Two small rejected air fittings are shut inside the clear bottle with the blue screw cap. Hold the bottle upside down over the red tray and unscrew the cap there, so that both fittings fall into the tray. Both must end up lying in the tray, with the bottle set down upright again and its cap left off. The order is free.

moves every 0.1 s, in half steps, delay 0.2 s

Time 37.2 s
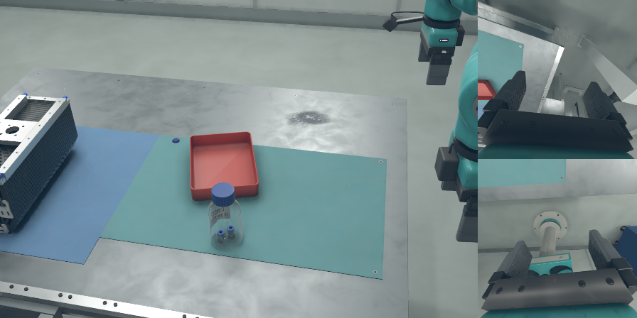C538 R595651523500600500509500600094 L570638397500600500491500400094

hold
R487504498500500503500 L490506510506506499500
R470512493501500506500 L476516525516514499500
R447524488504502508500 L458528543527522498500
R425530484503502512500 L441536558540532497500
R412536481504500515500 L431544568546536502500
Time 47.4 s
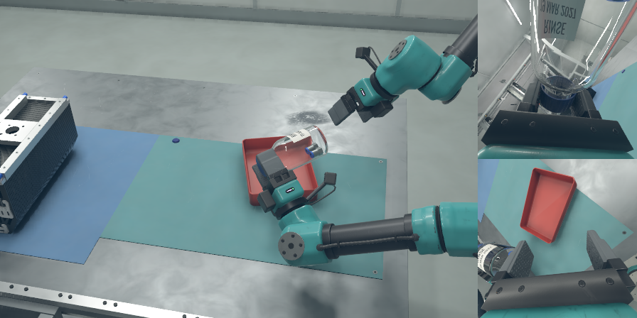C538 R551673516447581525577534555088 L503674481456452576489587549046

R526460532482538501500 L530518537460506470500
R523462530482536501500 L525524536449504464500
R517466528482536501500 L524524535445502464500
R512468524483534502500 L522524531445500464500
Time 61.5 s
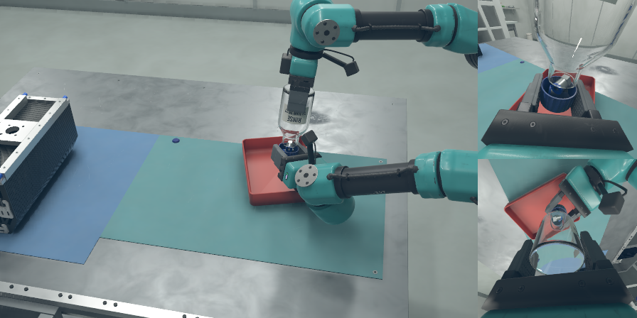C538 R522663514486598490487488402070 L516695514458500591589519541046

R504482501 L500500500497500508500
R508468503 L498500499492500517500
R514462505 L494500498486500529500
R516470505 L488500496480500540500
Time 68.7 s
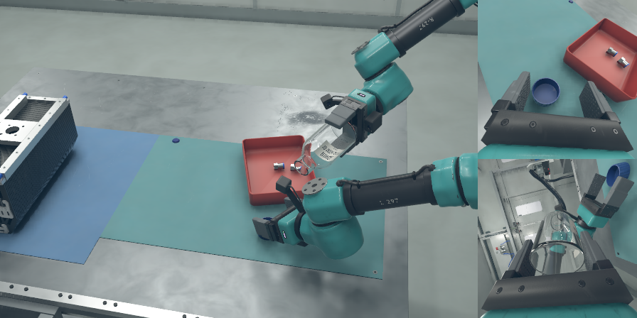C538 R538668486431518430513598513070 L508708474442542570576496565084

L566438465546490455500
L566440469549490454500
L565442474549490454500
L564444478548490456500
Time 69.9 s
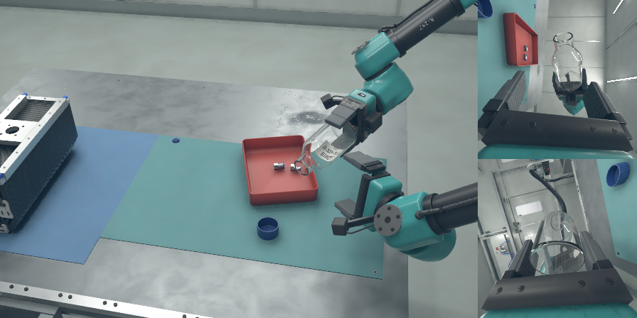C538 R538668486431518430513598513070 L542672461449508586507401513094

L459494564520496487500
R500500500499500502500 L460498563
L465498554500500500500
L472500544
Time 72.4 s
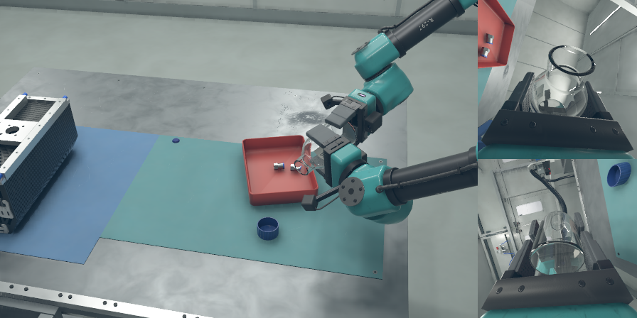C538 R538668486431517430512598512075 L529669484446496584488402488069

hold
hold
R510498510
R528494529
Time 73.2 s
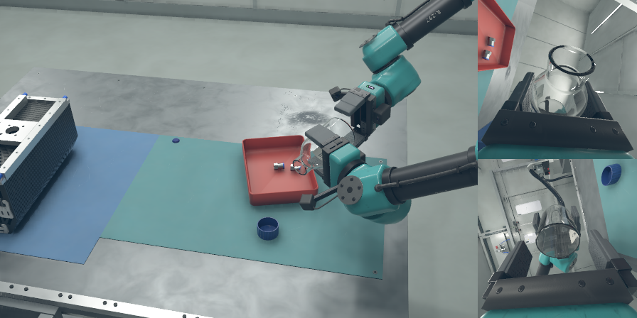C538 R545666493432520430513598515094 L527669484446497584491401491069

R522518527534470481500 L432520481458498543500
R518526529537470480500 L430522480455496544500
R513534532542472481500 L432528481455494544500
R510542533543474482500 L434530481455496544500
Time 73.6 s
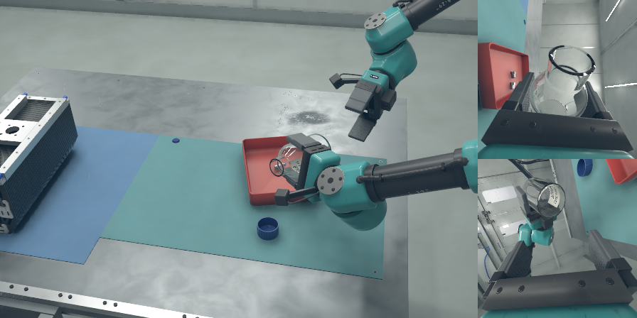C538 R552669500450542424519591537094 L514673480444506583518404519069

R506550532546476485500 L436534479453496542500
R504552535547478488500 L439534482453494542500
R498554536549480492500 L443536482453494542500
R494562538550482493500 L445540484453494542500
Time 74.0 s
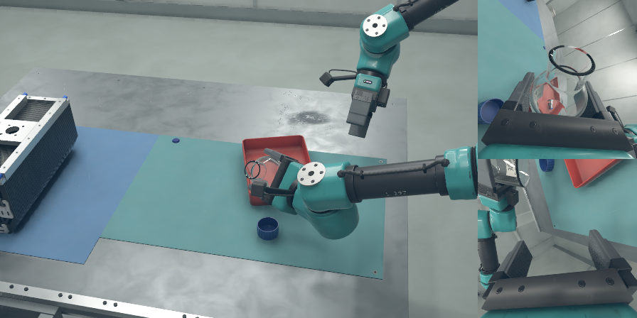C538 R554678507470569435519572567094 L500680476439515578546426550069

R491564536550482497500 L450540483453494542500
R486566535552482501500 L456540485452494541500
R480566533551484506500 L461540488453492540500
R474566531550484510500 L467544490458492536500
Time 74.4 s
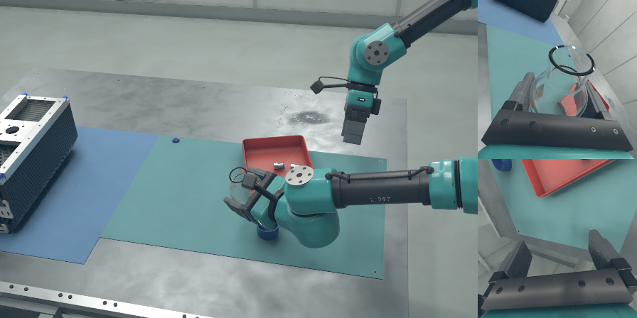C538 R553691516480590460510542590094 L489689472430520569561466572069

R471566528545482514500 L473546492471496526500
R467562520539484514500 L480540493487498510500
R468554513530488513500 L488532496
R472542504 L496520499
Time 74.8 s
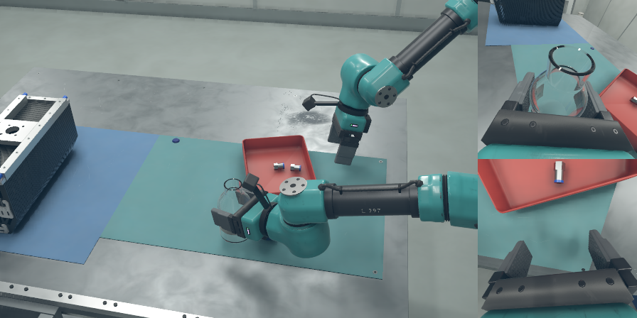C538 R548705522477597490496510599094 L482698470423521561562500578069

R479530502 L499512502
R484520501 L500506500
R491510498 L500500500500500500525
L500498500
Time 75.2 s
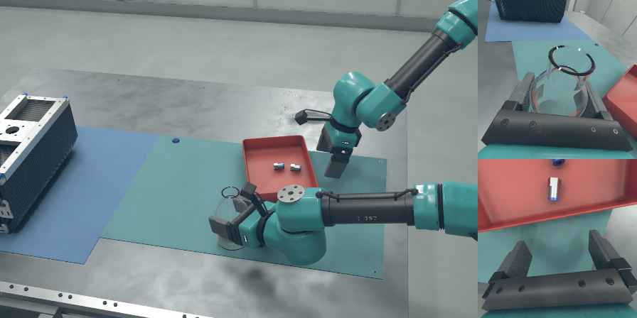C538 R542713524473596498492500600094 L481703470423521560562500579069

R498500499
hold
hold
hold
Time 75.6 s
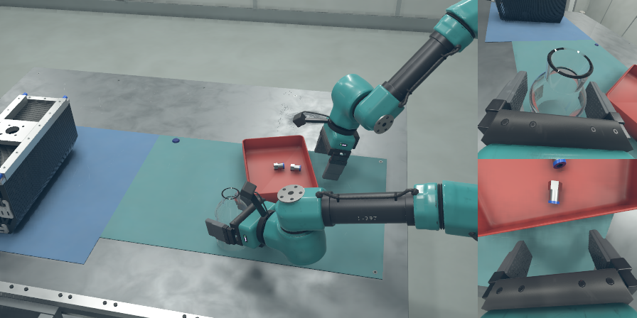C538 R542714523473596498492500600094 L481702470423521560562500579094

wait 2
R494502501 L515496486
R487504500 L533488472
R481506498 L547474458
R477508498 L555470456
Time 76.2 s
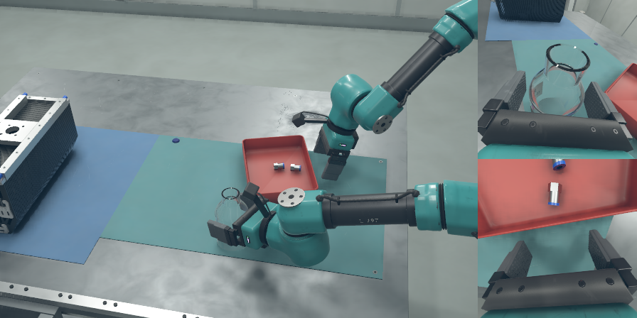C538 R541715523473596498492500600094 L483702468423521560561500579094

R470506500500498503500 L551462458
R465502504500500507500 L542462467
R461500506498500509500 L531466478
R455498506498500509500 L521474486
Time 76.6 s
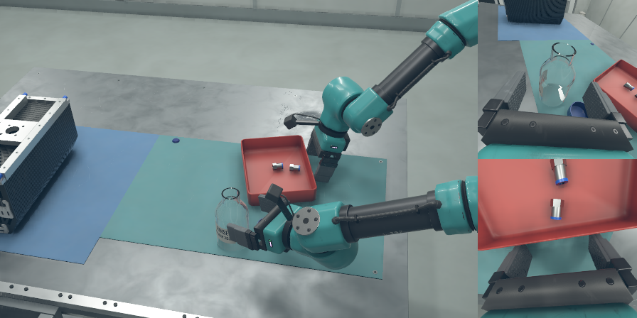C538 R535716523471596498492500600094 L494695459423521560561500579094

R448500509500500510500
R444500508500500513500 L501496498
R440500510500500513500
R438500509499500512500
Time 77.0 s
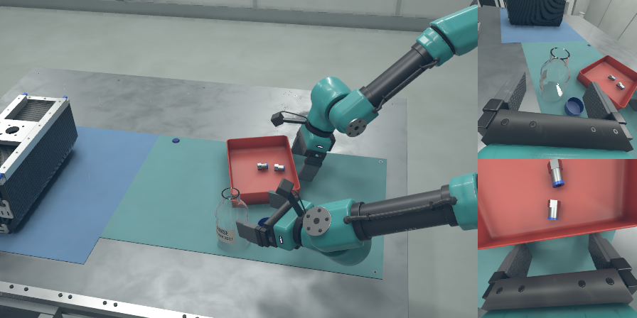C538 R525716525465594497492500600094 L498691457423521560561500579094

R438500509498500513500
R440498510499500514500
R447500510500500513500
R454500508500500510500
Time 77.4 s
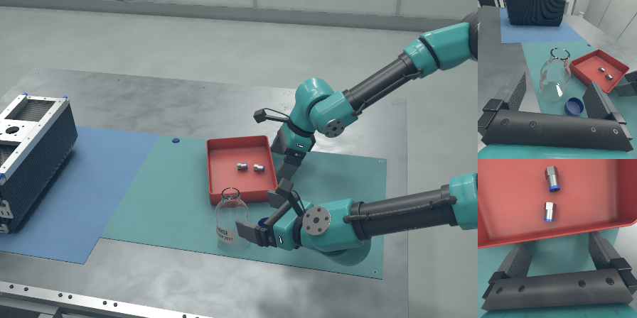C538 R512716527456590496492500600094 L497690457423521560562500579094

R468500506500500507500
R480498503499500504500
R489498502
hold
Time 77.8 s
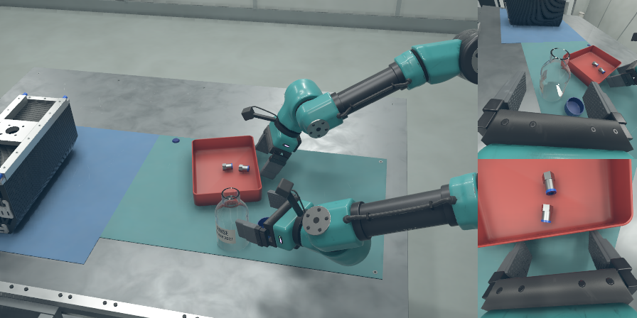C538 R503715528451587496491500600094 L497690457423521560562500579094

R500502500
hold
R503498500
R519488502501500498500
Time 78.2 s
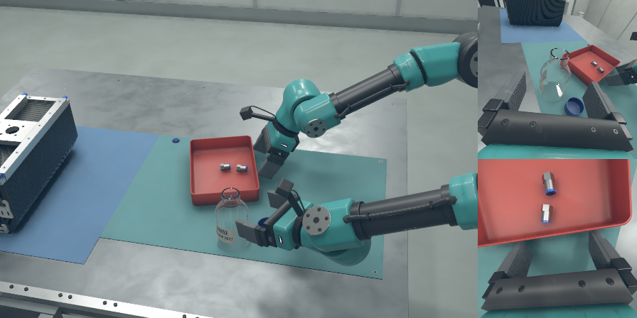C538 R502716528450587496491500600094 L497690457423521560562500579094

R538476503501500496500
R552460504500500493500
R559450504499500492500
R554446505500500493500
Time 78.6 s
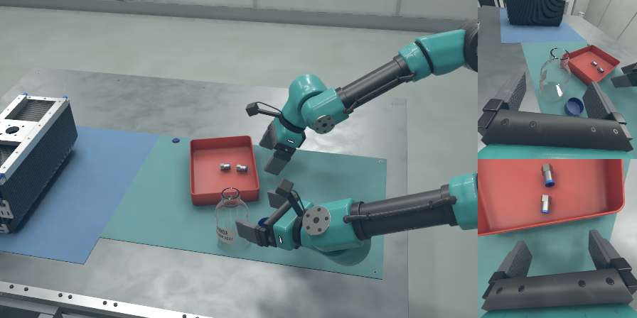C538 R508712529452588496492500600094 L497690457423521560562500579094

R543452502500500493500
R530460500500500493500
R520470500
R510486500
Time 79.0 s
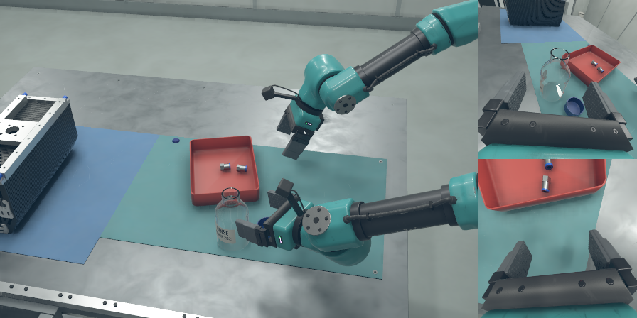C538 R518701530457590497492500600094 L497690457423521560562500579094

hold
hold
R500500500
hold
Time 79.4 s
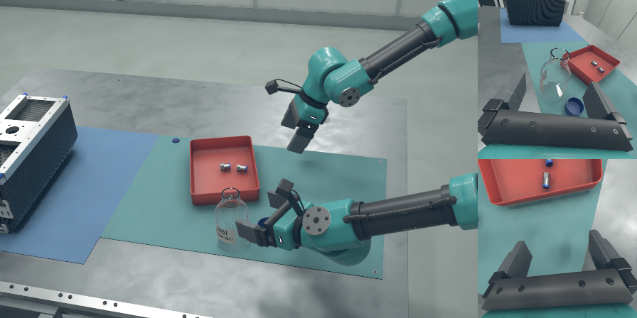C538 R520698530458590497492500600094 L497690457423521560562500579094

hold
hold
hold
hold
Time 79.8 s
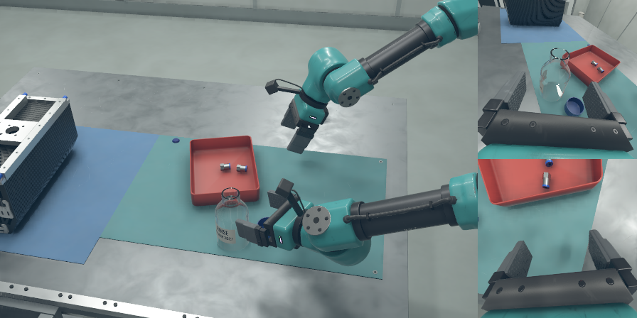C538 R520698530458591497492500600094 L497690457423521560562500579094

hold
hold
hold
hold
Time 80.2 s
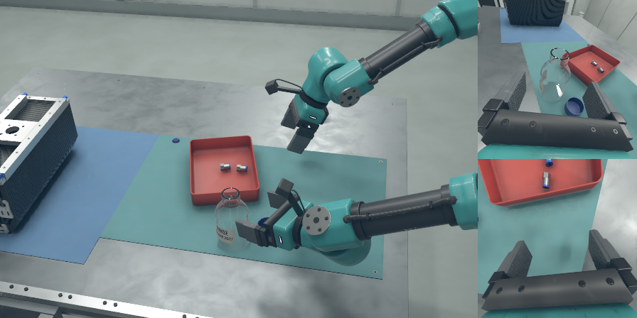C538 R520698530458591497492500600094 L497690457423521560562500579094

done
